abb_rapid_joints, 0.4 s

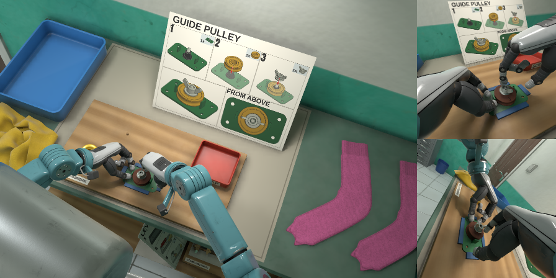R joints 34 16 -50 92 43 -51 -14, 462 29 54, 10 18 -98, 48 85 21, 26, tips 15 16 124, 15 71 124, 7 43 74. L joints 15 27 -31 100 37 -45 38, 464 99 30, -2 -58 -82, -100 5 -1, 4, tips 18 -33 124, 16 -60 124, 7 -44 72. Torso joints 372. Base. Camera -11 -212 1155, 50 10 -86, 31 -95 6
T_ROB_R: MoveAbsJ [34.0,15.9,-50.0,91.7,43.4,-51.2,-14.5], vmax, fine, tool0;
T_ROB_R: g_MoveTo 26.0;
T_ROB_R: Set_thumb [15.4,16.1,124.2];
T_ROB_R: Set_index [14.9,71.1,124.5];
T_ROB_R: Set_middle [6.6,43.1,74.0];
T_ROB_L: MoveAbsJ [14.6,27.0,-30.7,99.9,37.2,-45.2,37.8], vmax, fine, tool0;
T_ROB_L: g_MoveTo 3.9;
T_ROB_L: Set_thumb [18.3,-32.7,123.5];
T_ROB_L: Set_index [16.2,-59.7,123.7];
T_ROB_L: Set_middle [6.6,-43.6,72.4];
Set_torso [371.7];
Set_base [0.0,0.0,0.0];

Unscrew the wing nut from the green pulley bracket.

T_ROB_R: MoveAbsJ [32.4,14.4,-50.8,94.2,39.1,-52.3,-11.1], vmax, fine, tool0;
T_ROB_R: g_MoveTo 31.4;
T_ROB_R: Set_thumb [15.5,15.9,123.8];
T_ROB_R: Set_index [13.9,82.1,125.2];
T_ROB_R: Set_middle [6.6,43.1,74.1];
T_ROB_L: MoveAbsJ [14.4,26.7,-31.0,99.2,36.8,-45.0,37.6], vmax, fine, tool0;
T_ROB_L: g_MoveTo 9.6;
T_ROB_L: Set_thumb [15.3,-28.7,124.5];
T_ROB_L: Set_index [15.4,-63.4,124.8];
T_ROB_L: Set_middle [6.5,-43.7,72.5];
Set_base [0.0,0.1,0.0];
